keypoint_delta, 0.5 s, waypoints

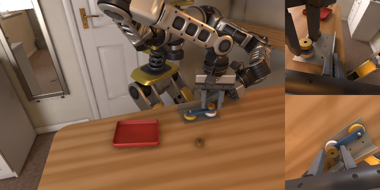R 198 365 521, 1 100 1, -97 0 23, 39. L 202 387 586, -88 45 -14, -15 0 99, 3. Base. Camera 1189, -5 51 86, 100 9 0

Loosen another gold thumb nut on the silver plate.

R500500500482500469520499530 L499498500503503495502503504 B500500500
